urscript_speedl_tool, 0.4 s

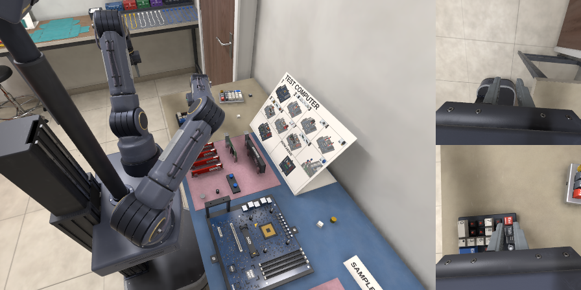R -119 713 907, -14 90 41, 95 0 31, 18. L -468 638 1100, 0 100 0, 95 0 31, 29. Base. Camera 770, -2 74 67, 100 2 0

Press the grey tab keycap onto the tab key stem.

speedl(in_tool([0.000, -0.002, 0.005, 0.00, 0.00, 0.00]), a=5) # right
rq_move(219) # right
speedl(in_tool([0.000, 0.000, 0.000, 0.00, 0.00, 0.00]), a=5) # left
rq_move(189) # left
set_base([0.000, 0.000, 0.000])
